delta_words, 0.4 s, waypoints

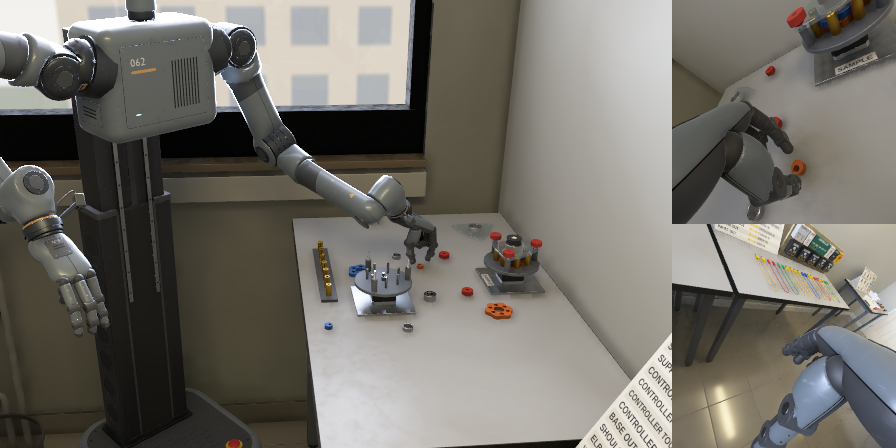R -430 656 1122, 0 100 0, 71 0 -71, 96, tips 17 -13 122, 29 106 123, 6 107 125, -18 107 121. L 227 851 1747, 0 100 1, -82 1 -57, 15, tips 17 -25 123, 25 -68 125, 6 -44 75, -13 -40 67. Base. Camera 883, 1 40 92, 100 -1 0

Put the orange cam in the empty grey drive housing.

R right 0t500500500i500500500 L right 2 down 17 away 1 cw 4 open 1t500500500i500500500m500500500r500500500 B500500500
